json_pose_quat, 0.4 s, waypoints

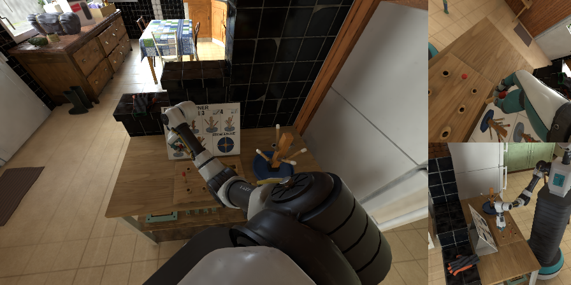R 522 -276 175, -10 -29 -95, 57 77 -29, 3, tips 15 38 124, 23 53 125, 6 61 125, -10 41 57, -21 40 52. Base. Head -42 48. Camera 51 -56 777, 50 -44 -75, -67 -75 0
{"arm": {"position": [0.522, -0.276, 0.175], "rotation": [0.002, -0.305, -0.940, 0.155], "gripper": 0.003, "thumb": [0.015, 0.038, 0.124], "index": [0.023, 0.053, 0.125], "middle": [0.006, 0.061, 0.125], "ring": [-0.010, 0.041, 0.057], "little": [-0.021, 0.040, 0.052]}, "base": [0.000, 0.000, 0.000], "head": [-0.728, 0.843]}

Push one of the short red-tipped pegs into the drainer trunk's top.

{"arm": {"position": [0.520, -0.290, 0.181], "rotation": [0.001, -0.312, -0.935, 0.168], "gripper": 0.000, "thumb": [0.015, 0.047, 0.121], "index": [0.023, 0.050, 0.124], "middle": [0.006, 0.054, 0.122], "ring": [-0.010, 0.043, 0.056], "little": [-0.021, 0.041, 0.051]}, "head": [-0.727, 0.842]}
